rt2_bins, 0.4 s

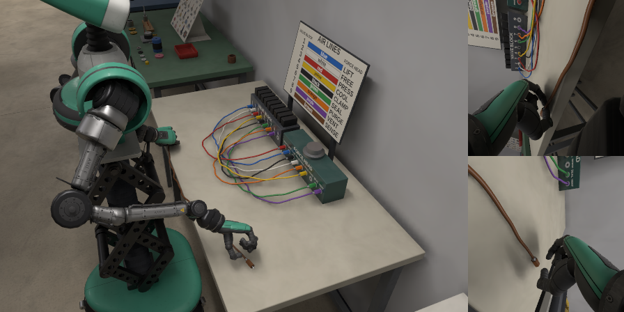R 294 -497 37, 13 -66 -74, 98 21 -2, 11, tips 17 28 106, 18 64 107, 6 43 74, -10 40 66, -21 39 59. L 208 208 2, 11 65 -75, -99 15 -1, 0, tips 17 -36 106, 20 -56 108, 6 -45 62, -10 -42 56, -22 -42 51. Base. Camera 6 -1169 982, 27 74 -61, 94 -35 0

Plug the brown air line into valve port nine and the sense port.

0 132 130 107 128 128 139 237 128 131 127 128 126 127 128 128 127 128 128 127 128 128 126 128 128 128 128 128 128 254 128 128 128 128 128 128 128 128 128 128 128 128 128 128 128 128 128 128
